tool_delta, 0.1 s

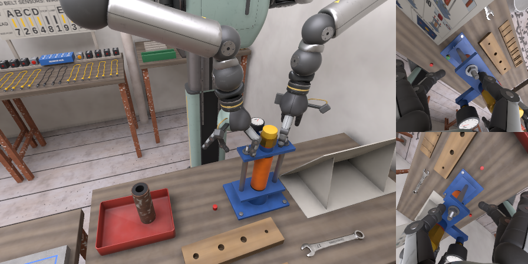R 110 470 498, 19 98 -10, -86 21 47, 64, tips 0 -42 145, 23 103 129, 0 40 147, -23 103 129. L 262 470 557, -10 98 -18, -48 -20 -86, 64, tips 0 42 145, 23 -103 129, 0 -40 147, -23 -103 129. Base. Camera 734, -2 62 78, 100 3 0

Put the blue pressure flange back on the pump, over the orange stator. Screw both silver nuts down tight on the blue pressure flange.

R499500499499499502499t500501500i500499500m500500500r500500499 L500501499500499498499t500499500i500499500m500501500r500500499 B500500500
